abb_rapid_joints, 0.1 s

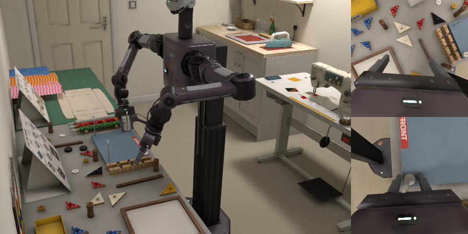R joints 76 80 -123 117 -35 3 -154, 294 -246 32, -1 45 -89, 100 2 0, 46. L joints 76 100 -84 122 -58 1 -98, 414 378 214, 37 -21 -91, -50 -87 0, 110. Torso joints 801. Base. Camera 819 1696 997, -36 -84 -41, -92 39 1
T_ROB_R: MoveAbsJ [76.1,80.1,-122.8,116.6,-35.2,3.1,-154.4], vmax, fine, tool0;
T_ROB_R: g_MoveTo 45.7;
T_ROB_L: MoveAbsJ [75.9,100.1,-83.6,122.2,-57.6,1.3,-97.9], vmax, fine, tool0;
T_ROB_L: g_MoveTo 110.0;
Set_torso [800.5];
Set_base [0.0,0.0,0.0];

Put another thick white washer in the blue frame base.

T_ROB_R: MoveAbsJ [76.4,80.8,-122.7,117.0,-35.8,3.2,-154.6], vmax, fine, tool0;
Set_base [0.0,-0.1,0.0];
